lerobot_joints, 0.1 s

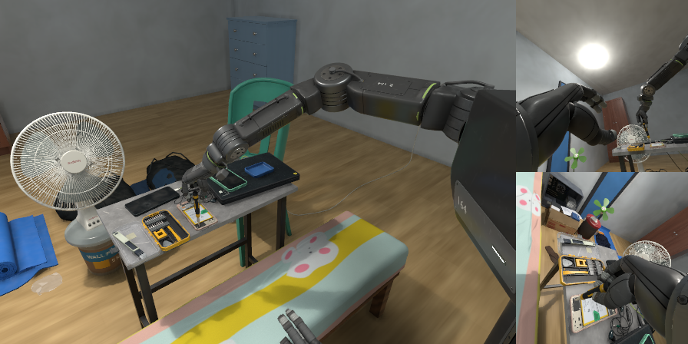R joints 93 40 -118 73 67 -37 50, 673 -269 104, 3 -4 -100, 100 2 3, 6, tips 12 30 104, 19 48 105, 5 49 104, -9 36 47, -18 35 42. L joints -7 44 -41 110 32 38 20, 399 81 110, 54 -82 -20, -42 -7 -90, 40, tips 13 -13 104, 20 -66 105, 5 -66 105, -9 -34 56, -18 -33 50. Torso joints 549. Camera 416 414 602, 11 -86 -50, -99 -12 0
{"right_j1.pos": 93.4, "right_j2.pos": 40.0, "right_j3.pos": -117.8, "right_j4.pos": 73.1, "right_j5.pos": 67.0, "right_j6.pos": -36.7, "right_j7.pos": 50.2, "right_grip.pos": 7, "right_thumb_x.pos": 11.9, "right_thumb_y.pos": 30.1, "right_thumb_z.pos": 104.1, "right_index_x.pos": 19.5, "right_index_y.pos": 48.4, "right_index_z.pos": 104.6, "right_middle_x.pos": 4.9, "right_middle_y.pos": 48.9, "right_middle_z.pos": 104.2, "right_ring_x.pos": -8.8, "right_ring_y.pos": 36.3, "right_ring_z.pos": 47.0, "right_little_x.pos": -18.4, "right_little_y.pos": 35.2, "right_little_z.pos": 42.4, "left_j1.pos": -6.7, "left_j2.pos": 43.6, "left_j3.pos": -40.6, "left_j4.pos": 109.9, "left_j5.pos": 31.7, "left_j6.pos": 37.9, "left_j7.pos": 19.9, "left_grip.pos": 50, "left_thumb_x.pos": 12.6, "left_thumb_y.pos": -12.9, "left_thumb_z.pos": 104.5, "left_index_x.pos": 20.0, "left_index_y.pos": -66.1, "left_index_z.pos": 105.0, "left_middle_x.pos": 5.0, "left_middle_y.pos": -65.7, "left_middle_z.pos": 105.4, "left_ring_x.pos": -8.5, "left_ring_y.pos": -33.6, "left_ring_z.pos": 55.6, "left_little_x.pos": -18.1, "left_little_y.pos": -33.0, "left_little_z.pos": 50.0, "t1.pos": 549.5}

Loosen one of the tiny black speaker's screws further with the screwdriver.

{"right_j1.pos": 92.0, "right_j2.pos": 31.6, "right_j3.pos": -116.0, "right_j4.pos": 69.2, "right_j5.pos": 57.4, "right_j6.pos": -60.3, "right_j7.pos": 86.4, "right_grip.pos": 0, "right_thumb_x.pos": 13.5, "right_thumb_y.pos": 47.3, "right_thumb_z.pos": 97.7, "right_index_x.pos": 17.6, "right_index_y.pos": 39.6, "right_index_z.pos": 101.2, "right_middle_x.pos": 4.6, "right_middle_y.pos": 39.9, "right_middle_z.pos": 99.6, "right_ring_x.pos": -9.1, "right_ring_y.pos": 35.7, "right_ring_z.pos": 46.8, "right_little_x.pos": -18.1, "right_little_y.pos": 35.2, "right_little_z.pos": 42.4, "left_j1.pos": -6.7, "left_j2.pos": 43.6, "left_j3.pos": -40.6, "left_j4.pos": 109.8, "left_j5.pos": 31.7, "left_j6.pos": 38.1, "left_j7.pos": 19.9, "left_grip.pos": 50, "left_thumb_x.pos": 12.7, "left_thumb_y.pos": -12.9, "left_thumb_z.pos": 104.5, "left_index_x.pos": 20.0, "left_index_y.pos": -66.4, "left_index_z.pos": 105.5, "left_middle_x.pos": 5.0, "left_middle_y.pos": -65.8, "left_middle_z.pos": 105.5, "left_ring_x.pos": -8.6, "left_ring_y.pos": -34.0, "left_ring_z.pos": 55.0, "left_little_x.pos": -17.9, "left_little_y.pos": -33.0, "left_little_z.pos": 50.0, "t1.pos": 550.1}
